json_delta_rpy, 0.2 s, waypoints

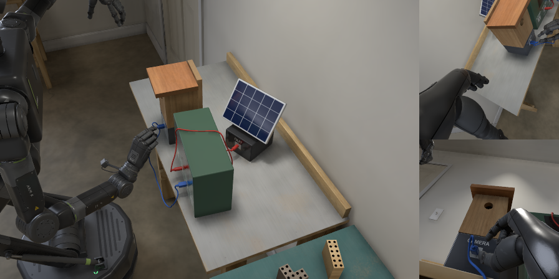R 418 -52 49, 79 62 -1, 9 -9 99, 11, tips 15 28 125, 15 65 125, 6 44 74, -10 40 66, -21 39 60. L 329 294 330, -6 8 -99, -86 51 9, 96, tips 15 12 123, 21 -106 124, 4 -106 125, -13 -107 122, -28 -104 102. Base. Camera 326 -1099 1049, 20 68 -71, 96 -28 0

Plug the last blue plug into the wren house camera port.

{"right": {"position": {"x": -19.6, "y": -9.0, "z": 9.5}, "grip": 0.15, "thumb": {"thumb_x": 1.0, "thumb_y": -2.0, "thumb_z": 0.0}, "index": {"index_x": 0.0, "index_y": 2.0, "index_z": 0.0}, "middle": {"middle_x": -0.1, "middle_y": 0.1, "middle_z": -0.8}, "ring": {"ring_x": 0.0, "ring_y": -0.2, "ring_z": -0.5}, "little": {"little_x": 0.3, "little_y": -0.1, "little_z": -0.7}}, "left": {"position": {"x": 0.5, "y": 0.0, "z": -0.1}, "rotation": {"roll": 0.1, "pitch": -0.1, "yaw": 0.0}}, "base": {"forward": -0.1, "left": 0.0, "turn_left": 0.0}}
